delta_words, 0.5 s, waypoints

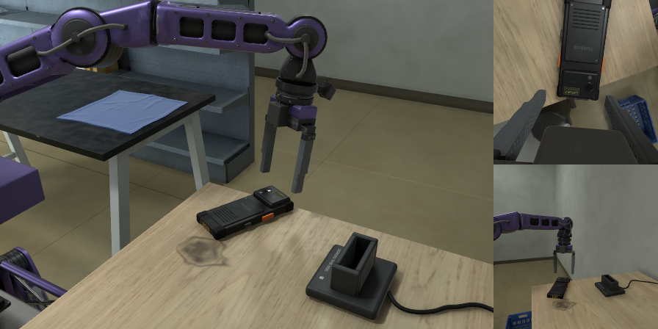R 58 407 732, -14 99 -10, -57 0 82, 80. Camera 468, 0 46 89, 100 1 0

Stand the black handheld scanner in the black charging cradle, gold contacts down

R left 6 down 39 away 2 cw 1
